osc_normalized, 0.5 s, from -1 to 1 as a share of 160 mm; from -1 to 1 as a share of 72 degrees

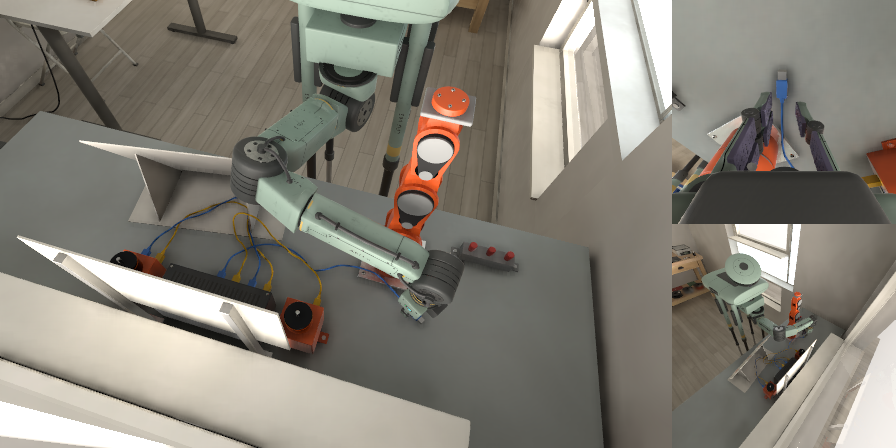R 624 268 57, -14 1 -99, 83 -55 -12, 30. Base. Camera 934 152 860, -50 -11 -86, -27 96 3

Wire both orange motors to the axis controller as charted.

[-0.003, 0.001, -0.018, 0.000, 0.000, -0.003, 0.50, 0.000, 0.000, 0.000]
